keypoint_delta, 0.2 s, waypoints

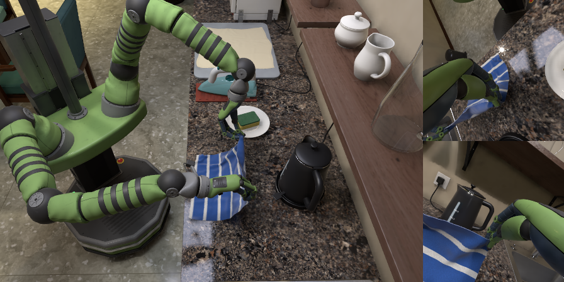R 114 836 495, 59 81 6, 81 -59 1, 0, tips 14 35 146, 24 45 145, 6 45 144. L 113 836 758, 46 85 -26, 89 -45 9, 0, tips 14 -35 146, 24 -48 144, 7 -49 144. Camera 991, 1 76 65, 100 -1 0

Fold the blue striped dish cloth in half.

R512510501506496500505496500t502516498i496488494m500495498 L512510500505497500506498500t501493500i498506498m500504498
